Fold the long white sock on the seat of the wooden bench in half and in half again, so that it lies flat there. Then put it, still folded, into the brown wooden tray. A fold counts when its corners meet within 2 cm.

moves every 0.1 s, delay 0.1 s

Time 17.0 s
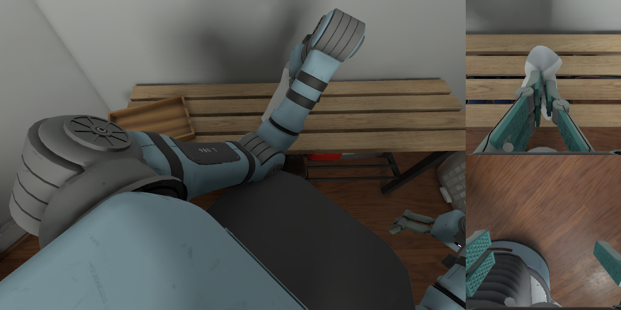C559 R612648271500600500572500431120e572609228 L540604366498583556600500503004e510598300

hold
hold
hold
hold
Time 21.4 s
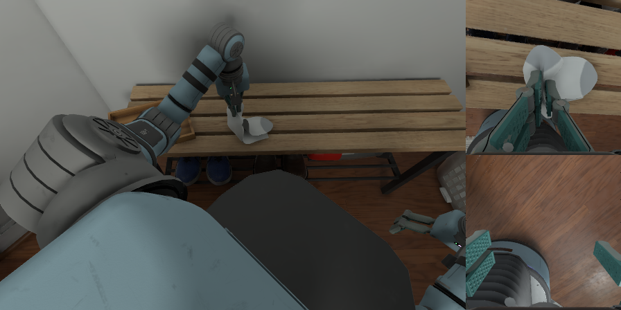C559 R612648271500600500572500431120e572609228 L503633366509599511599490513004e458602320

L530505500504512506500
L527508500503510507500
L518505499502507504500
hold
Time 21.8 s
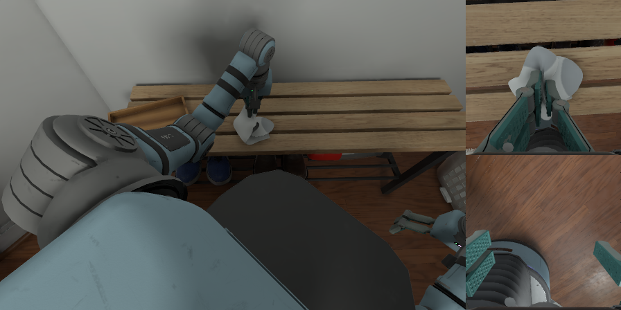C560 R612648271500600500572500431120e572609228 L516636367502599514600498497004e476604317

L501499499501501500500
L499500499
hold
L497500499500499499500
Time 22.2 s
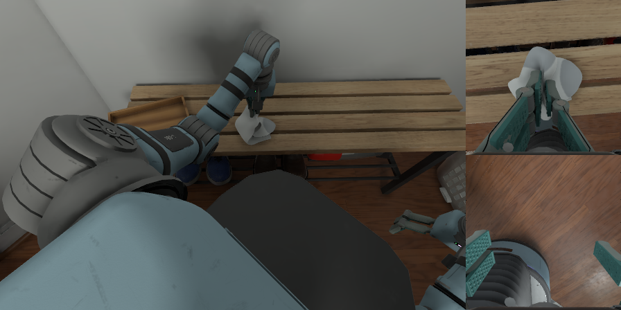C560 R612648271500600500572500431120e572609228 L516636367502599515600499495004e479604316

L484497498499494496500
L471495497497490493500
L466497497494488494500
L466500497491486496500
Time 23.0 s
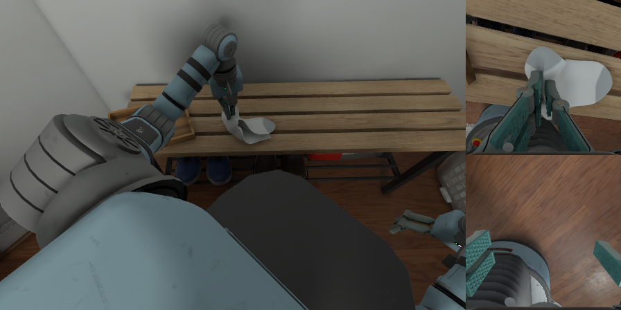C560 R612648271500600500573500431120e572609228 L496637366507600502596493527004e455601321

L481521498498488503500
L485521498500489503500
L491512499
L496503498
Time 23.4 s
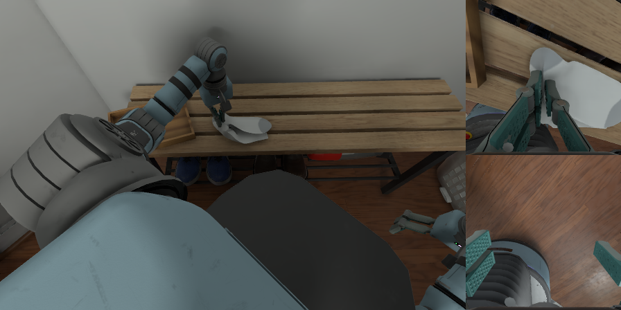C560 R612648271500600500573500431120e572609228 L489646365503600500590497543004e449602319

L499500498
hold
L499501499500499501500
L496505498500499502500
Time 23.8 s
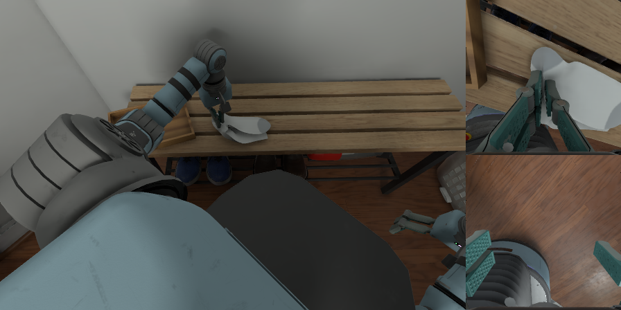C560 R612648271500600500573500431120e572609228 L488646365503600500590498543004e448602318

L493509497500500502519
L491507495
L490502494500499501540
L489500495
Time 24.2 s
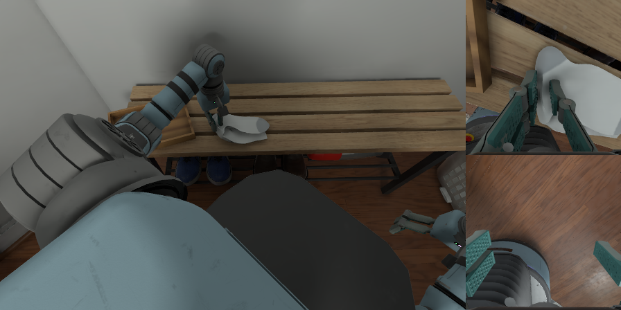C560 R612648271500600500573500431120e572609228 L485649364500600500590500543024e447603317

L490498495
L494489496
L499479499500501500514
L508474508500504500500
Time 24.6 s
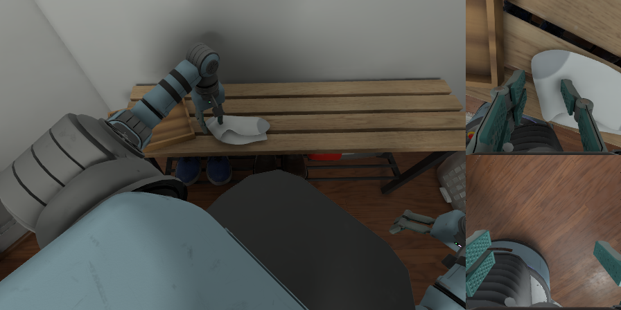C560 R612648271500600500572500431120e572609228 L483645363500600500590500543049e442601317

L515475514500507500500
L512484510500505500500
hold
hold
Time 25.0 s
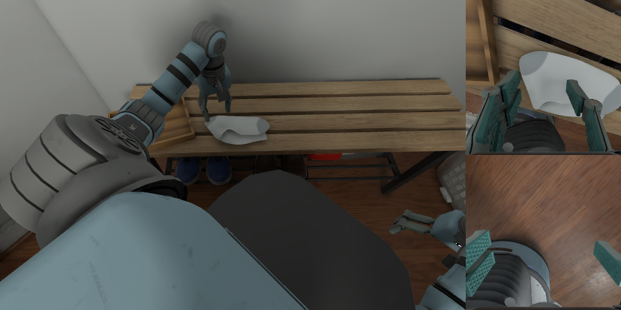C560 R612648271500600500573500431120e572609228 L487637367500600500593500537060e449598322

hold
L498505495500493500496
L497510490500485500493
L496512489501483500500
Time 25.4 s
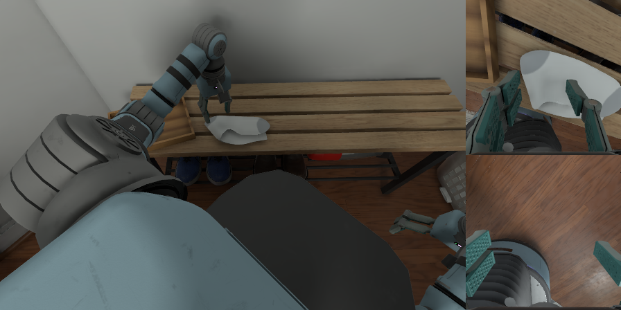C560 R612648271500600500572500431120e572609228 L487638366500600500590500544055e449599321

L496513490500486500500
L497515492500490499500
L498516495500494500500
L499517497
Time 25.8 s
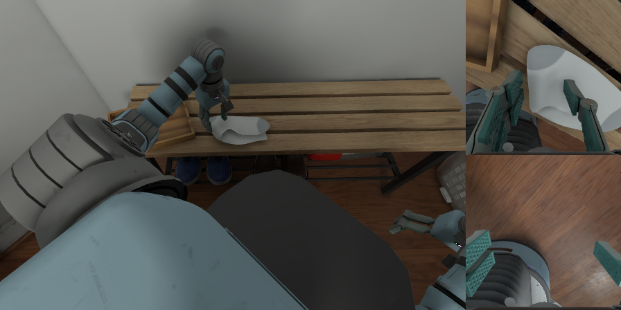C559 R612648271500600500572500431120e572609228 L486646363500600500579500561053e446602317

L499517498500500500486
L499510499
hold
hold
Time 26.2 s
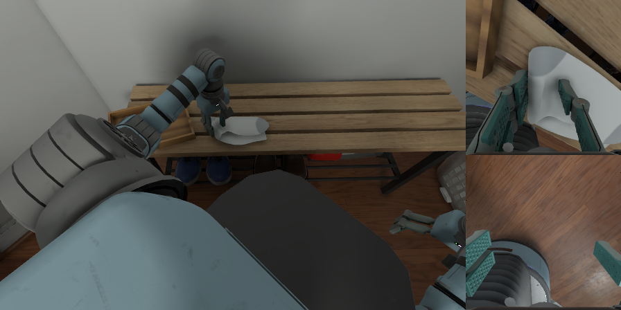C560 R612648271500600500572500431120e572609228 L486650362500600500579500561039e447604316

hold
L499500499500500500490
L499500499500500500490
L499500499500500500494
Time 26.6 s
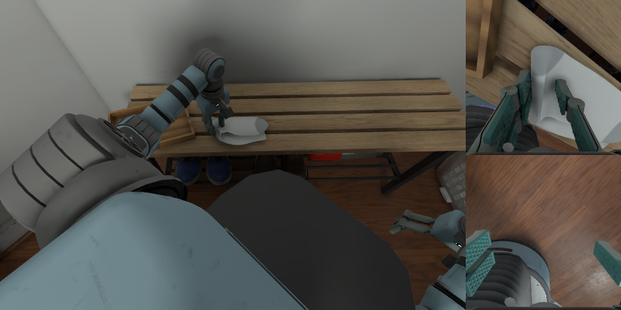C559 R612648271500600500572500431120e572609228 L486650362500600500579500561029e447604316

hold
L499500499501499500490
L499500499501499500490
L499500498500500500495
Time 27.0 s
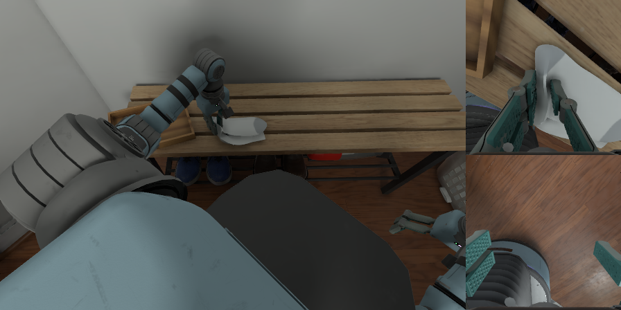C559 R612648271500600500573500431120e572609228 L486650362500600500579500561016e446604316

hold
hold
hold
L500501499500500500493
L500501499500500500493
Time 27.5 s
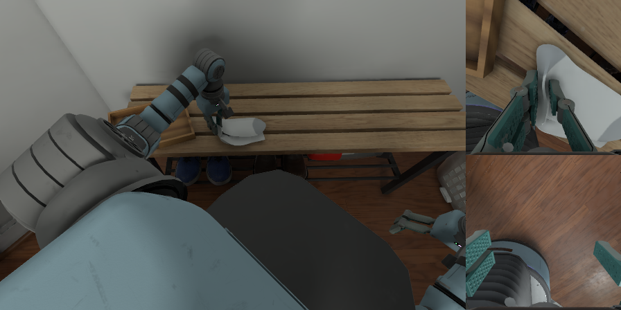C559 R612648271500600500573500431120e572609228 L486650362500600500579500561014e446604316

L499500499500500500495
L499500499501500499495
hold
L499499499500500500500
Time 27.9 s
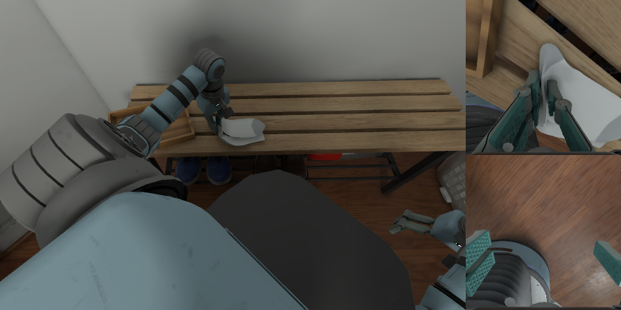C559 R612648271500600500572500431120e572609228 L486650362500600500579500561008e446604316

L499498499
hold
hold
hold
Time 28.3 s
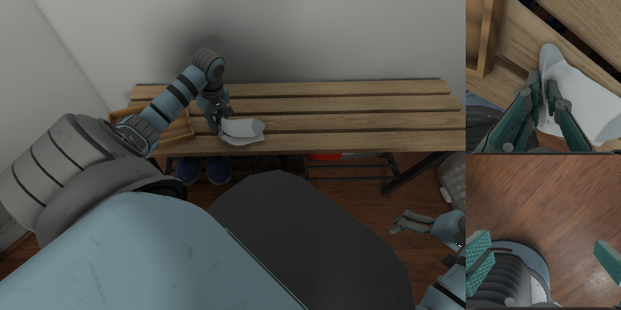C560 R612648271500600500572500431120e572609228 L486650362500600500579500561008e446603316

L503487498503504499500
L507474497506508497500
L509471497507509497500
L512473497507509496500
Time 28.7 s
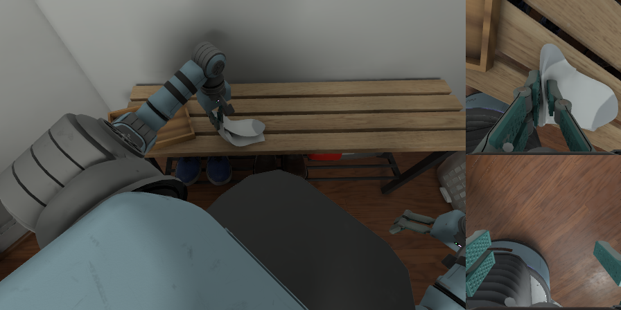C559 R612648271500600500572500431120e572609228 L488642362502600506583495555008e445602316

L516475498507509496500
L519476499508509496500
L520477499508509495500
L519479498508508495500
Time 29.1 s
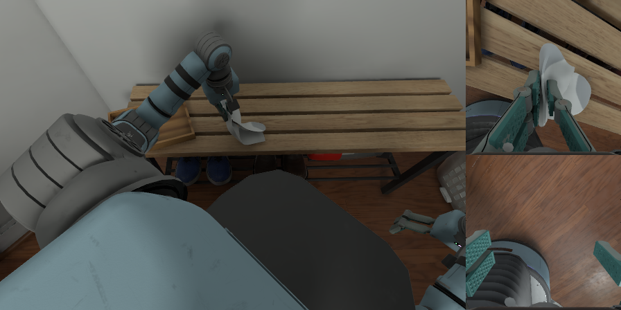C560 R612648271500600500572500431120e572609228 L495631362509598517589485543008e446602318

L512487498505505496500
L503496499
hold
L499500499501501500500
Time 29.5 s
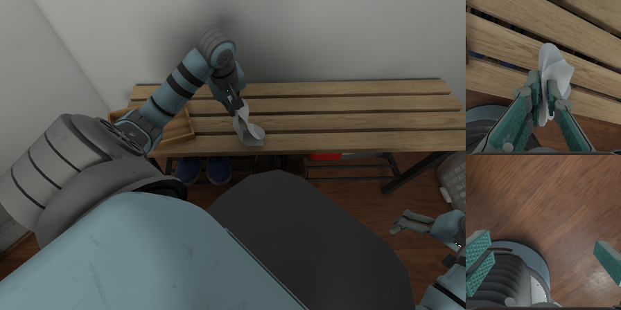C560 R612648271500600500573500431120e572609228 L500627361514597522591479537008e448602318

hold
hold
hold
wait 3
L491512498496499502500
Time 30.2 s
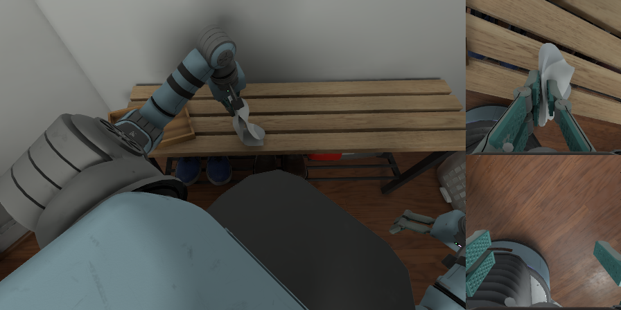C560 R612648271500600500572500431120e572609228 L500627361513597522591479536008e448602318

L482524497492497504500
L479528497491497504500
L479526497491498504500
L480525498491499502500
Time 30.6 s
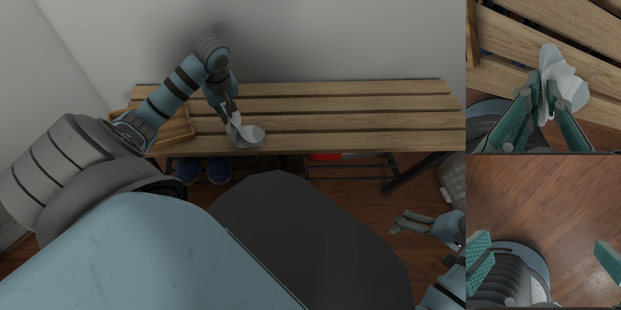C560 R612648271500600500573500431120e572609228 L493637361508599511590488541008e445602317

L484520499492500500500
L496503498495505499500
L509485497500511498500
L516480497503514498500
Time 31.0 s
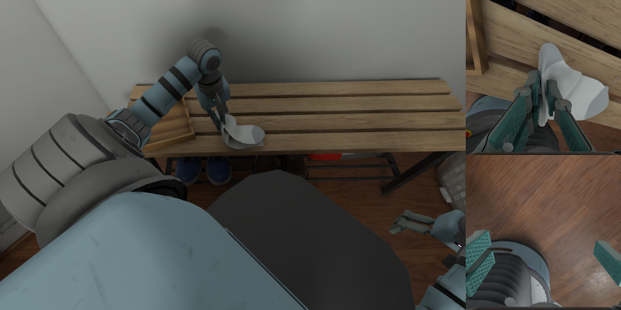C560 R613648270500600500572500431120e572609228 L491640360510600501593491535008e443600318

L519483497504514498500
L521488497506514499500
L523493497507514499500
L524497497507513499500
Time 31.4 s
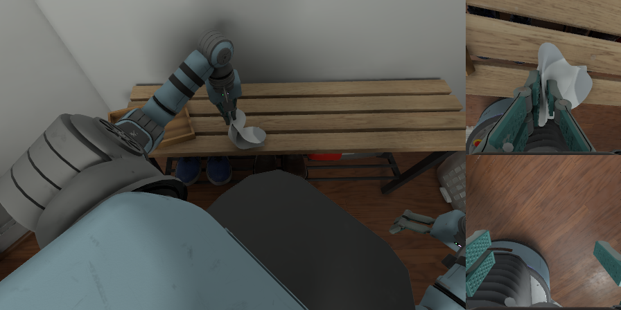C560 R612648271500600500572500431120e572609228 L499635360511599506598488517008e449602318

L523500497506512499500
L524503498504512499500
L522506498502510499500
L514505498502506499500
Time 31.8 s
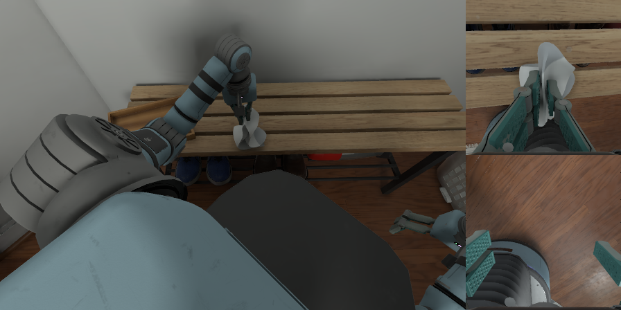C559 R612648271500600500572500431120e572609228 L509635359514599510599486498008e460606316

hold
hold
hold
hold
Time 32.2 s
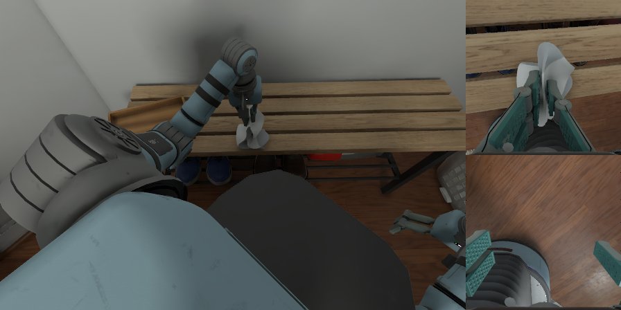C560 R612648271500600500572500431120e572609228 L512636359515598511599486495008e464607315

hold
L491498499499496500500
L484496500498491500500
L481497500496488499500
L480499500495488500500
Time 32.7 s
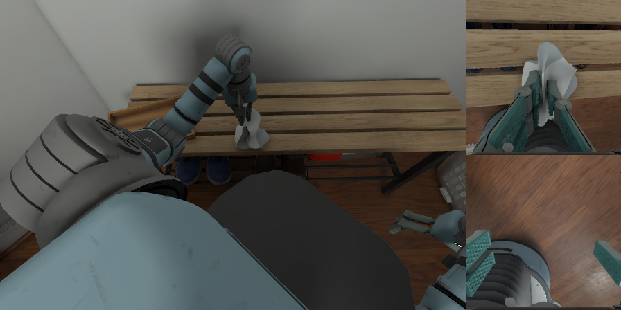C559 R612648271500600500572500431120e572609228 L507635359514599510599485504008e460606316

L477503500495487502500
L477508500494487503500
L477511500494488504500
L478514500495489504500
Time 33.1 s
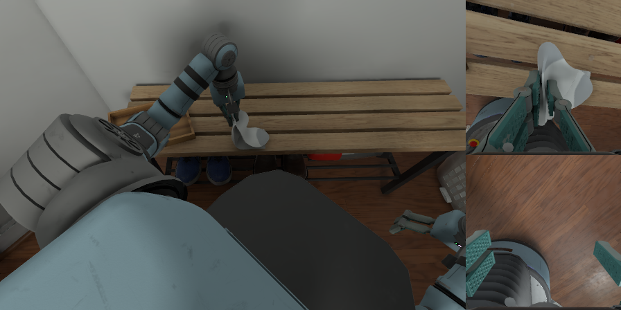C559 R612648271500600500573500431120e572609228 L498637360510599504596489524008e451603318

L481517499497490503500
L484519499499492503500
L486520499500493503500
L486519498500493503515
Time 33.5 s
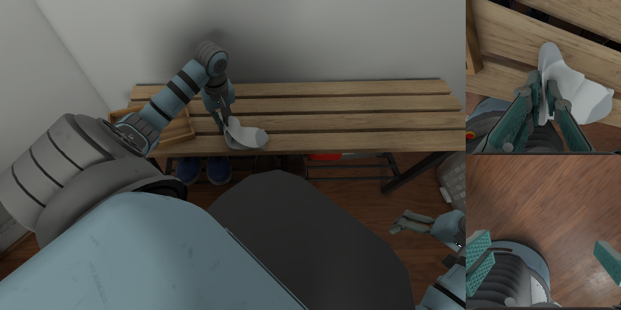C559 R612648271500600500573500431120e572609228 L491645360506600500593495537008e446603317

L487511496500496502500
L489503495500499501534
L490500495
L491498495
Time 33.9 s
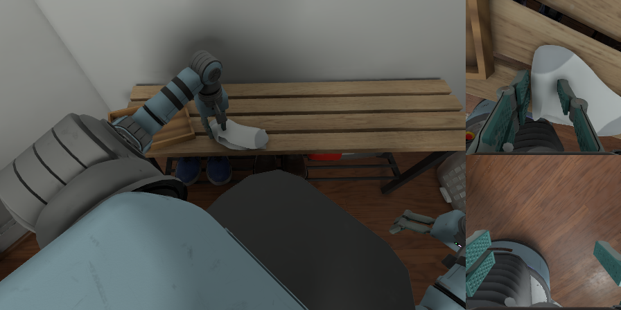C559 R612648271500600500572500431120e572609228 L486649358503600500591497541045e442603315

L494489496500499501500
L497479499500500501514
L502474504500504500500
L505475508500507500500
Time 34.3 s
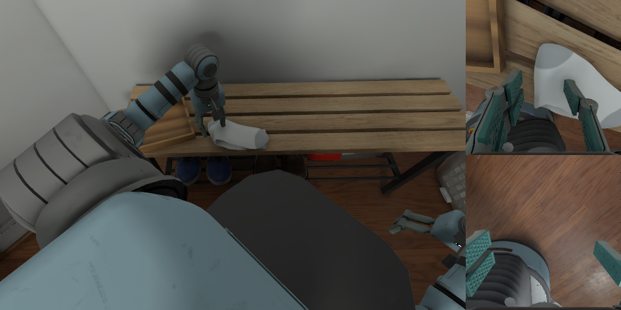C559 R612648271500600500572500431120e572609228 L484643358502600500591498540060e439600316

L504484506500505500500
hold
hold
hold
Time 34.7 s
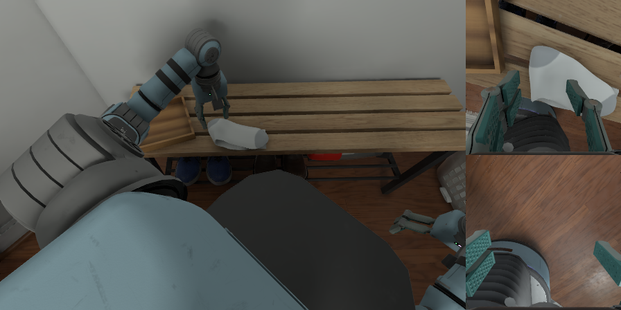C560 R612648271500600500573500431120e572609228 L485637360502600500594498535060e441598319

L499511498500501501491
L500521497500502502490
L500522497501501502500
L499519498
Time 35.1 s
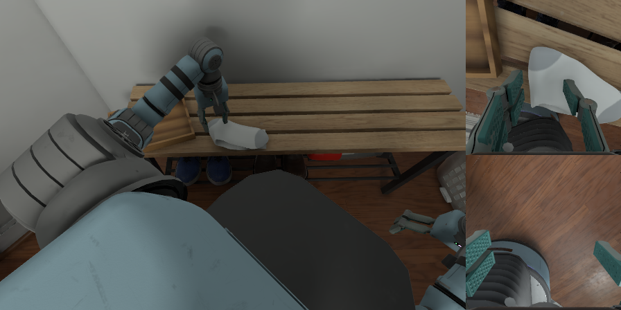C560 R612648271500600500572500431120e572609228 L486644360500600500594500534050e444602317

L499518498
L499517498
L500510499
hold
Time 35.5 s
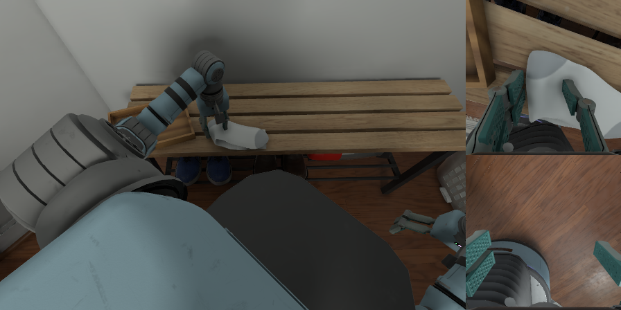C560 R612648271500600500572500431120e572609228 L486650360500600500594500533050e445604315

L499500499500500500500
L499501499500500500488
hold
L499500499
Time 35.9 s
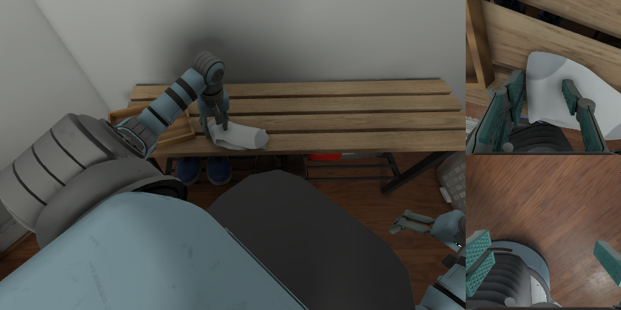C559 R612648271500600500572500431120e572609228 L486650360500600500594500533046e445604315

hold
L499500499500500500497
hold
hold
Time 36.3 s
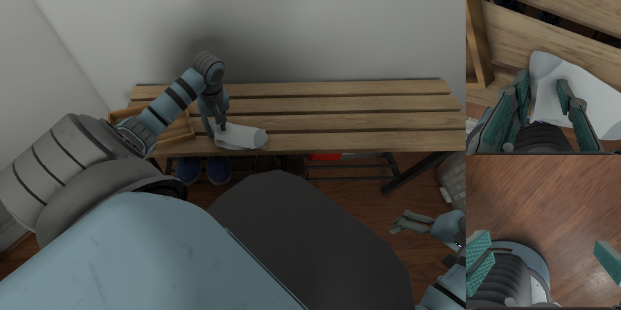C559 R612648271500600500572500431120e572609228 L486650360500600500594500533035e445604315

L499501499500500500490
hold
hold
L499500498501500501497
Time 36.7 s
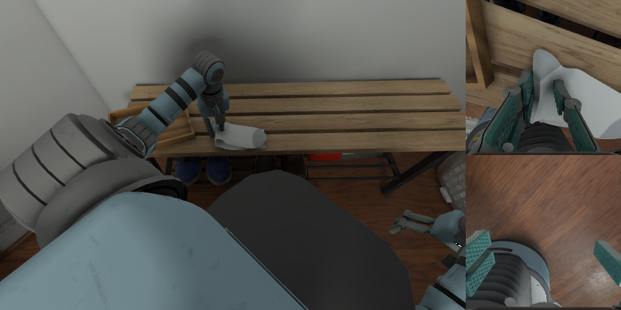C559 R612648271500600500573500431120e572609228 L486650360500600500594500533026e445604315

hold
L499501499500500500500
hold
L499501499500500500490
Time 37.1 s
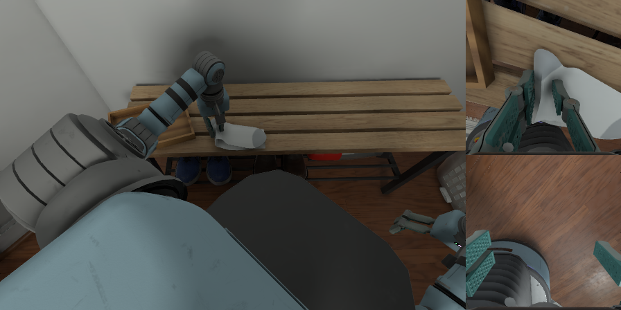C559 R612648271500600500573500431120e572609228 L486650360500600500594500533023e445604315

hold
hold
L499500499500499500497
hold
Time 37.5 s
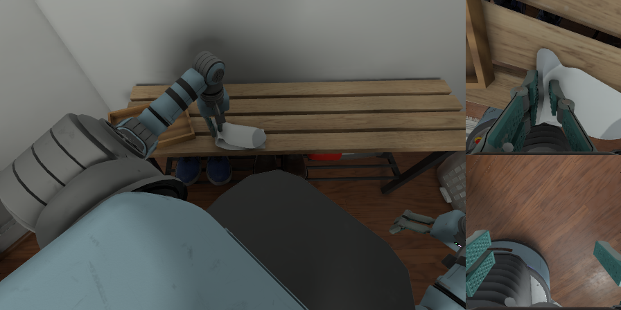C559 R612648271500600500572500431120e572609228 L486650360500600500594500534012e445604315

hold
L499501499501500500494
L499501499501500500494
L499501499500500500500
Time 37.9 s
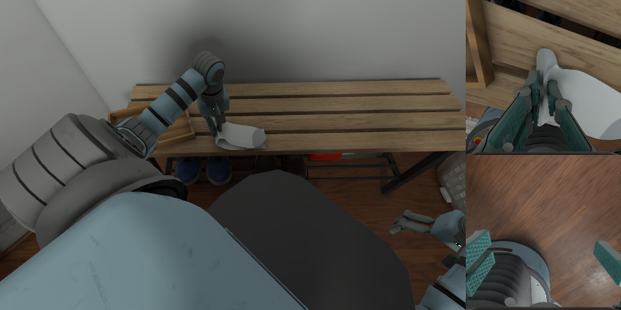C559 R612648271500600500572500431120e572609228 L486650360500600500594500534008e445604315

hold
hold
L499499499
L500498499
